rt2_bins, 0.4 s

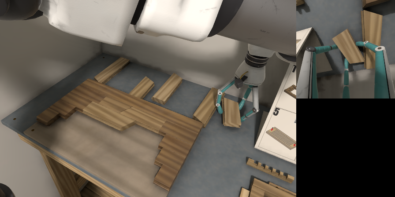R 450 -585 25, 0 0 -100, 92 39 0, 64, tips 0 -32 198, 41 22 201, -29 21 199. Base. Camera -146 -335 563, 76 7 -65, 12 -99 3

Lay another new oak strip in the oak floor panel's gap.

0 101 187 160 129 129 192 184 128 128 128 128 128 128 128 128 128 128 128 128
